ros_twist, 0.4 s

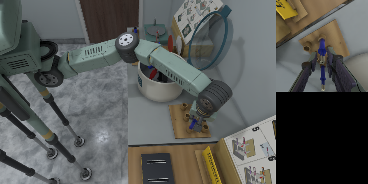R 743 -398 139, 22 19 -96, -65 76 0, 23. Base. Camera 373 -624 732, 25 59 -77, 92 -38 1

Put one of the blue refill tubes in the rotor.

twist: {linear: {x: 0.001, y: 0.003, z: -0.005}, angular: {x: 0.00, y: 0.00, z: 0.00}}
gripper: {position: 0.007}
cmd_vel: {linear: {x: 0.000, y: 0.000}, angular: {z: 0.000}}
